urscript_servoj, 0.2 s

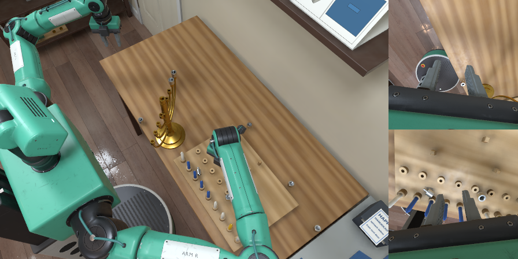R joints 100 49 -101 116 -85 84 -137, 516 -211 151, 0 0 -100, 38 -92 0, 32. L joints 91 80 -68 115 101 -111 90, 445 451 284, 0 0 -100, 80 -60 0, 44. Torso joints 629. Base. Camera 226 -487 1146, 26 40 -88, 81 -58 -3
servoj([1.7491, 0.8600, -1.7556, 2.0217, -1.4908, 1.4693, -2.3883]) # right
rq_move(180) # right
servoj([1.5884, 1.4049, -1.1802, 2.0140, 1.7594, -1.9333, 1.5718]) # left
rq_move(153) # left
set_torso([0.629])
set_base([0.000, 0.000, 0.0000])

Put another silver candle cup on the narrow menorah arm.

servoj([1.7134, 0.9836, -1.7762, 2.0801, -1.5461, 1.4509, -2.4748]) # right
servoj([1.5886, 1.4041, -1.1803, 2.0138, 1.7587, -1.9339, 1.5722]) # left
set_base([0.000, 0.000, 0.0004])
